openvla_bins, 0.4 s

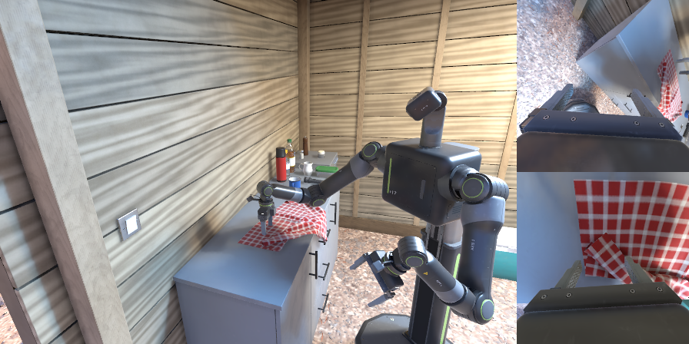R 44 275 1435, 6 94 33, 37 -33 87, 80. L 334 360 929, -44 67 60, -27 -73 63, 110. Camera 830, -6 -94 -34

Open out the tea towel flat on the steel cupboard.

128 139 132 116 99 128 175 128 128 128 128 128 128 255
